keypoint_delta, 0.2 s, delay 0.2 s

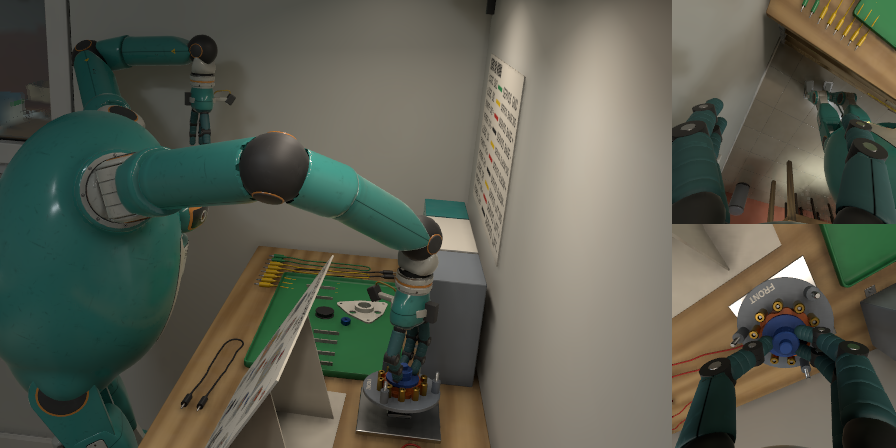R 153 597 1065, -1 100 0, 55 0 83, 22, tips 0 -20 145, 12 19 146, -12 19 146. L -311 392 1759, 0 100 0, 34 0 -94, 126, tips 0 75 145, 12 -74 147, -12 -74 147. Base. Camera 691, 2 31 95, 100 -7 0

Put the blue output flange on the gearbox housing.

R500500500496500495504500506t500496500i500504500m500505500 L500500500 B500500500
